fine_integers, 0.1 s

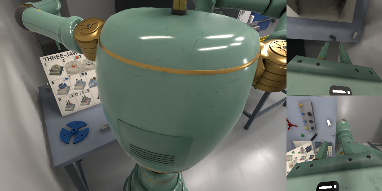R 312 -57 322, 0 -1 -100, -48 -88 1, 43. L 340 649 221, -15 -12 -98, -62 79 0, 34. Base. Camera -406 -54 685, 71 23 -67, 30 -95 0
31229,-5727,32220,30362,-7783,18,4269,34011,64882,22098,9673,-27921,883,3412,0,0,0

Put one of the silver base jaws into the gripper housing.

31221,-5712,32222,30362,-7782,17,4269,31588,66905,19824,9296,-28022,839,3412,-4,2,2
